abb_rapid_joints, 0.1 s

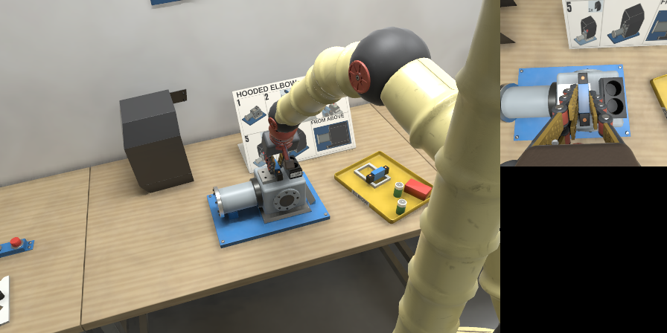R joints -30 33 33 69 -13 20 21, 728 384 181, 41 15 -90, 35 -94 1, 18. Torso joints 379. Base. Camera -212 300 969, 76 13 -64, 10 -99 -9
MoveAbsJ [-30.4,32.7,32.6,68.8,-13.4,20.3,21.1], vmax, fine, tool0;
g_MoveTo 17.6;
Set_torso [378.6];
Set_base [0.0,0.0,0.0];

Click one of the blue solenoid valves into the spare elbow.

MoveAbsJ [-30.4,32.7,32.6,68.8,-13.2,20.5,20.9], vmax, fine, tool0;
g_MoveTo 32.6;
Set_base [0.1,0.0,0.0];
